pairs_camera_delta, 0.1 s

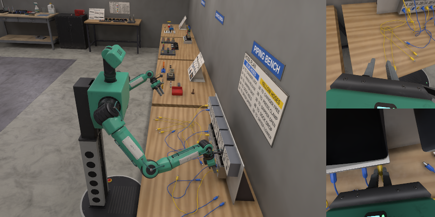R 340 405 1563, 38 81 45, -2 49 -87, 13. L -12 -135 2178, 52 84 16, -45 43 -79, 33. Base. Camera 1184, 3 -87 -50

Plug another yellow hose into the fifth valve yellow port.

R: position x=+0 y=+1 z=+0 grip=+20 | L: position x=+0 y=+0 z=+0 | base forward=+0 left=+0 turn_left=+0.0
